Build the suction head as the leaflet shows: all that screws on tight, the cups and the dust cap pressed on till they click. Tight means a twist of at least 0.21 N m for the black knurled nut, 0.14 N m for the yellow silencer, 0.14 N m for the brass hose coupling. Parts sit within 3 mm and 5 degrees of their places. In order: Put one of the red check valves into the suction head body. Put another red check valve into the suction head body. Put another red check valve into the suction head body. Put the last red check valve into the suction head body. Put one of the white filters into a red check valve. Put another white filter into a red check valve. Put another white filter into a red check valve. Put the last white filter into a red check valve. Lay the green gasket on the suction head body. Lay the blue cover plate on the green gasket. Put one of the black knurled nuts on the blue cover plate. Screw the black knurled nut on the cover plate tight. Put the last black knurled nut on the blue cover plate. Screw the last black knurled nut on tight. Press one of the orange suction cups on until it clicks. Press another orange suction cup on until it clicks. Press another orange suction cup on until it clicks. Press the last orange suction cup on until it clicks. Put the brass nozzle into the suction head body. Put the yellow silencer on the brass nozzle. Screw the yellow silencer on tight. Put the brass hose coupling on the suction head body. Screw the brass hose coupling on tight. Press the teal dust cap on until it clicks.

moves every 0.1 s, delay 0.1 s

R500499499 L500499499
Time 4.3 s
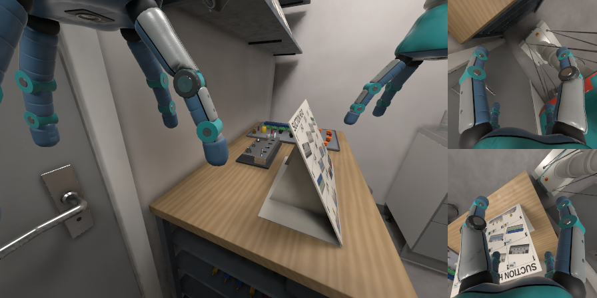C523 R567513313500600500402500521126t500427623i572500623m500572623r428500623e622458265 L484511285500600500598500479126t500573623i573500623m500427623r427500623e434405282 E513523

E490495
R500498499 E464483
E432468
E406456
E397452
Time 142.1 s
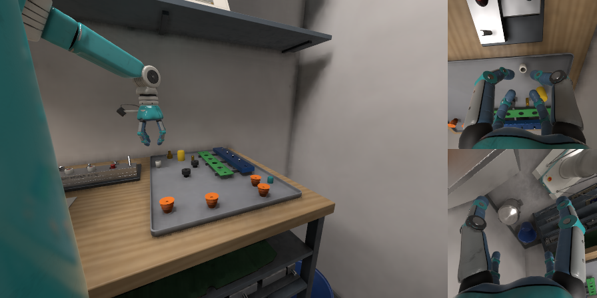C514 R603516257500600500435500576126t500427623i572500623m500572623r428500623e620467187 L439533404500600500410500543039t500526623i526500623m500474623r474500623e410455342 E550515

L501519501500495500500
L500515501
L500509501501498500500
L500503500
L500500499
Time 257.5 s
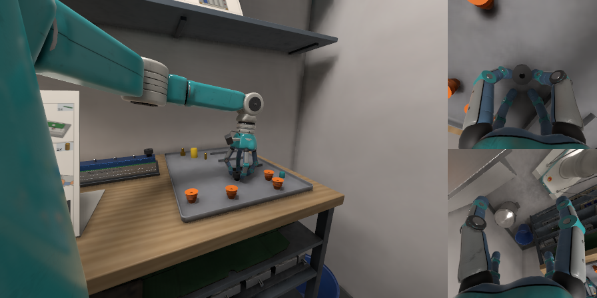C514 R603517257500600500435500576126t500427623i572500623m500572623r428500623e619467187 L516553382488598486402486487036t500527623i528500623m500478622r478500622e459487356 E550515

Lt500501500i501500500m500501500r501500500
Lt500502500i502500500m500499500r499500500
Lt500504500i503500500m500497500r497500500
Lt500505500i504500500m500495500r495500500
Lt500508500i507500500m500488501r489500501
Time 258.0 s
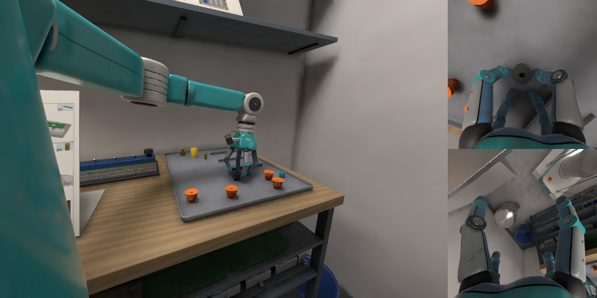C514 R603517257500600500435500576126t500427623i572500623m500572623r428500623e619467187 L516553382488598486402486487039t500530623i531500623m500477622r477500622e459487356 E550515

Lt500506500i505500500m500489501r489500501
Lm500491501
Lr495500500
hold
L500497499
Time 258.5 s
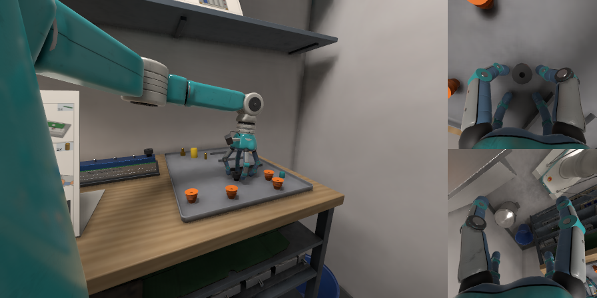C514 R603517257500600500435500576126t500427623i572500623m500572623r428500623e619467187 L516553382488598486402486487059t500537624i537500624m500465623r465500623e459487356 E550515

Lm500499500
L499496500
L499496500
hold
L500497499
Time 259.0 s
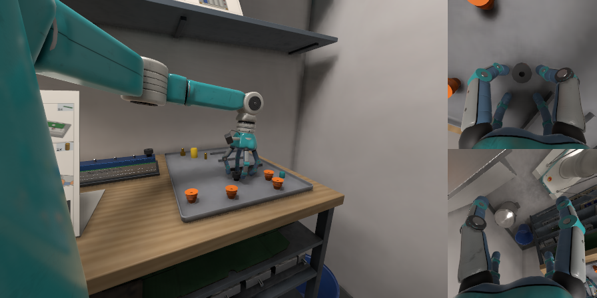C514 R603517257500600500435500576126t500427623i572500623m500572623r428500623e619467187 L516552382488598486402486487060t500537624i537500624m500464623r464500623e458487356 E550515

L499494499
L499489499
L499483499
L499478499
L499479500
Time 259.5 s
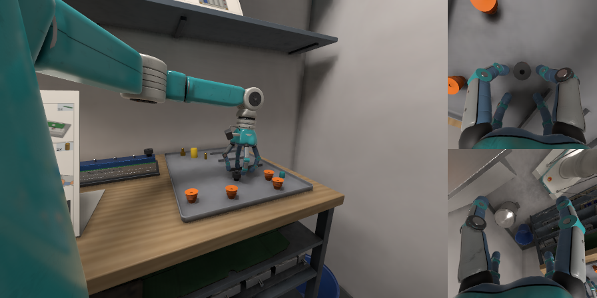C514 R603517257500600500435500576126t500427623i572500623m500572623r428500623e619467187 L516548382488598486402486487060t500537624i537500624m500463623r464500623e458485356 E550515

L500482500
L500490499
L499496499
hold
hold
L497498497503495498500t500499500i499500500m500501500
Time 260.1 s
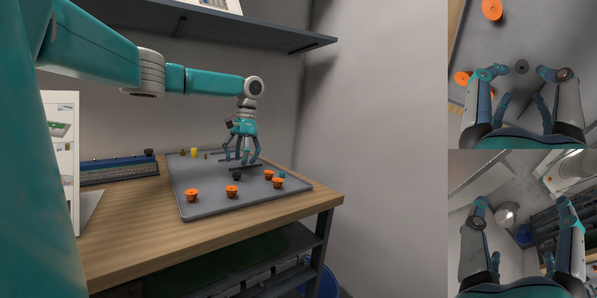C514 R603517257500600500435500576126t500427623i572500623m500572623r428500623e619467187 L516542382488598486402486487060t500537624i537500624m500463623r464500623e457482357 E550515

L496497494506491497500t500495499i493500499m500506499r506500500
L494497493507488496500t500496500i496500500m500504500r503500501
L494497493507487495500t500497499i496500499m500504499r503500500
L495498493507488495500t500495499i493500499m500507499r506500499
L496498494506490495500t500499500i498500500m500502500r502500500e482492499
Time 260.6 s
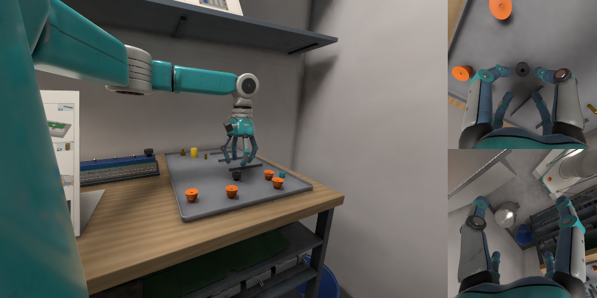C514 R603517257500600500435500576126t500427623i572500623m500572623r428500623e619467187 L514542380495600495405494469052t500533623i532500623m500467623r467500623e449481357 E550515

L497498496503494497500t500496499i494500498m500506499r507500498e489495499
Lt500499500i499500500m500501500r502500500e498498500
Lt500500501i502500501m500498501r499500501
Lt500501501r497500501
hold
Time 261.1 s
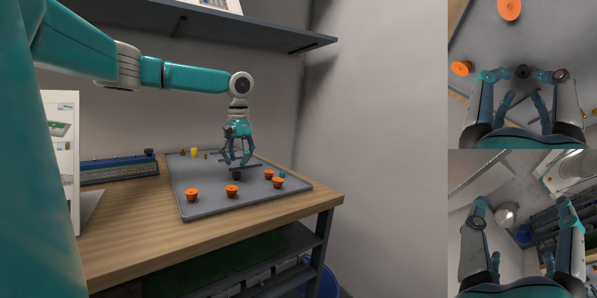C514 R603517257500600500435500576126t500427623i572500623m500572623r428500623e619467187 L513541378500600500408500460045t500530623i528500622m500472622r472500623e444479357 E550515

hold
L499498500
hold
L499498500
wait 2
L499506498t500496500i496500500m500504500r504500500
L498514498t500496499i494500499m500506499r505500499
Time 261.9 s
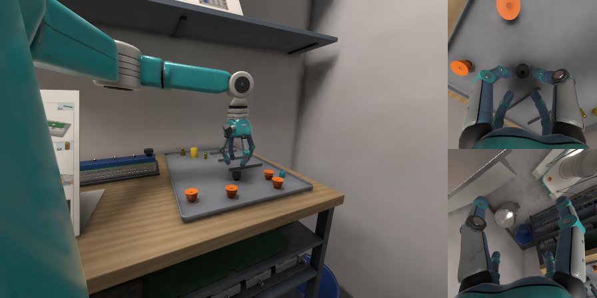C514 R603517257500600500435500576126t500427623i572500623m500572623r428500623e619467187 L513541378500600500408500460048t500531623i530500623m500470623r469500623e444478357 E550515

L498517498t500497500i497500500m500503500r503500500
L499516498t500496499i493500498m500506498r506500498
L499513498t500491497i487500495m500513495r513500496
L499510499t500497500i497500500m500503500r502500500
L500505499t500493501i499500502m500501502r506500502
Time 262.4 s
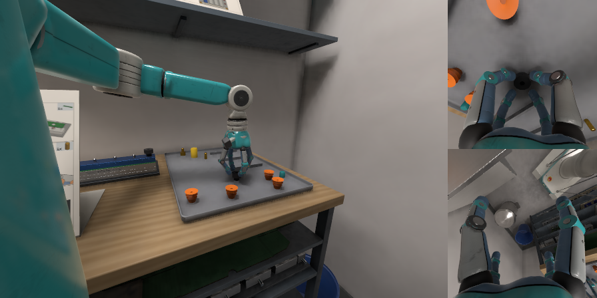C514 R603517257500600500435500576126t500427623i572500623m500572623r428500623e619467187 L512550378500600500408500460032t500523622i521500621m500478621r478500621e444483357 E550515

Lt500502501i500500501m500499501r500500501
Lt500496498i491500496m500509496r509500496
Lt500495496i488500494m500512494r511500494
Lr510500495
L499496500i489500495
